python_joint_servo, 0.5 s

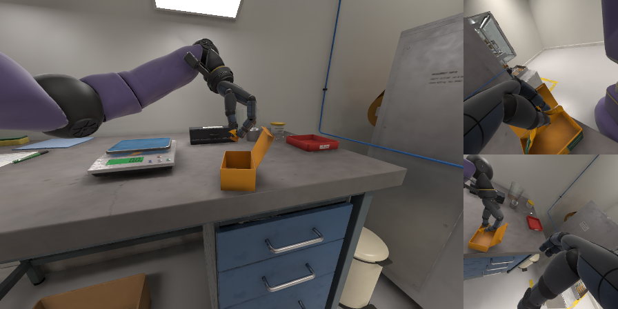R joints 126 11 -77 102 -98 103 -91, 445 10 318, 0 0 -100, 100 0 0, 83, tips 17 -11 104, 26 92 107, 7 92 107. L joints 73 28 -35 68 89 -101 -36, 572 212 125, -27 -8 -96, -28 96 0, 0, tips 17 -32 107, 26 -46 108, 7 -46 108. Torso joints 279. Camera 247 47 190, 83 47 -32, 49 -87 0
right.servo_j([2.191, 0.197, -1.336, 1.788, -1.703, 1.802, -1.588])
right.gripper.move(0.083)
right.move_thumb(0.017, -0.011, 0.104)
right.move_index(0.026, 0.092, 0.107)
right.move_middle(0.007, 0.092, 0.107)
left.servo_j([1.281, 0.497, -0.607, 1.190, 1.553, -1.764, -0.635])
left.gripper.move(0.000)
left.move_thumb(0.017, -0.032, 0.107)
left.move_index(0.026, -0.046, 0.108)
left.move_middle(0.007, -0.046, 0.108)
torso.move(0.279)

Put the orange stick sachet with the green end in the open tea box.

left.servo_j([1.257, 0.491, -0.612, 1.170, 1.542, -1.745, -0.668])
left.move_thumb(0.017, -0.042, 0.104)
left.move_index(0.026, -0.039, 0.105)
left.move_middle(0.007, -0.041, 0.106)
